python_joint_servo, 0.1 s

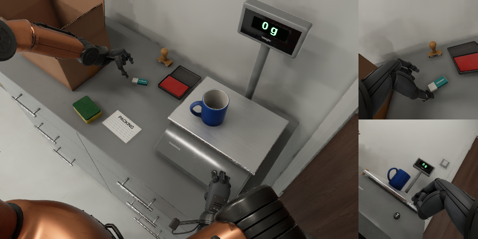R joints 18 62 -16 126 -46 -99 -2, 472 -175 981, 71 41 -58, 61 6 79, 0, tips 18 37 68, 15 40 105, 5 36 63, -8 33 56. L joints 28 61 7 73 -38 -1 39, 657 326 926, 20 -37 -91, -89 -46 0, 42, tips 13 -2 105, 13 -75 105, 5 -37 62, -9 -34 55. Torso joints 231. Camera 174 -274 1705, 44 33 -83, 61 -79 1
right.servo_j([0.306, 1.083, -0.281, 2.207, -0.810, -1.730, -0.039])
right.gripper.move(0.000)
right.move_thumb(0.018, 0.037, 0.068)
right.move_index(0.015, 0.040, 0.105)
right.move_middle(0.005, 0.036, 0.063)
right.move_ring(-0.008, 0.033, 0.056)
left.servo_j([0.483, 1.068, 0.116, 1.280, -0.669, -0.014, 0.689])
left.gripper.move(0.042)
left.move_thumb(0.013, -0.002, 0.105)
left.move_index(0.013, -0.075, 0.105)
left.move_middle(0.005, -0.037, 0.062)
left.move_ring(-0.009, -0.034, 0.055)
torso.move(0.231)

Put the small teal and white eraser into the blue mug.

right.servo_j([0.344, 1.031, -0.327, 2.190, -0.878, -1.711, 0.021])
left.servo_j([0.489, 1.133, 0.117, 1.233, -0.675, -0.032, 0.676])
left.gripper.move(0.030)
left.move_thumb(0.013, -0.012, 0.105)
left.move_index(0.013, -0.069, 0.105)
left.move_middle(0.005, -0.037, 0.063)
left.move_ring(-0.008, -0.034, 0.056)
